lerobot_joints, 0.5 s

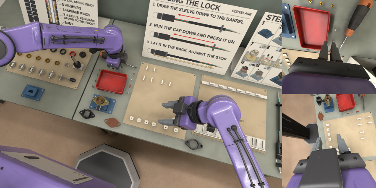R joints 146 85 35 121 -26 -83 -44, 399 -237 176, -5 64 -77, 100 7 0, 51. L joints 115 -1 40 69 -23 -69 -22, 569 23 64, 0 -1 -100, 100 7 0, 13. Torso joints 707. Base. Camera 218 -217 787, 34 13 -93, 34 -94 0
{"right_j1.pos": 146.0, "right_j2.pos": 84.7, "right_j3.pos": 34.7, "right_j4.pos": 121.1, "right_j5.pos": -25.7, "right_j6.pos": -82.8, "right_j7.pos": -43.7, "right_grip.pos": 54, "left_j1.pos": 115.0, "left_j2.pos": -1.1, "left_j3.pos": 39.8, "left_j4.pos": 69.4, "left_j5.pos": -22.5, "left_j6.pos": -69.5, "left_j7.pos": -22.2, "left_grip.pos": 14, "t1.pos": 706.9, "forward.pos": 0.0, "left.pos": 0.0, "turn_left.pos": 0.0}

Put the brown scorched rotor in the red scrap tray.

{"right_j1.pos": 146.0, "right_j2.pos": 84.7, "right_j3.pos": 34.6, "right_j4.pos": 121.1, "right_j5.pos": -25.8, "right_j6.pos": -82.7, "right_j7.pos": -43.7, "right_grip.pos": 54, "left_j1.pos": 135.1, "left_j2.pos": 5.1, "left_j3.pos": 39.8, "left_j4.pos": 105.5, "left_j5.pos": -27.7, "left_j6.pos": -55.3, "left_j7.pos": -11.9, "left_grip.pos": 51, "t1.pos": 707.2, "forward.pos": 0.1, "left.pos": 0.1, "turn_left.pos": 0.0}
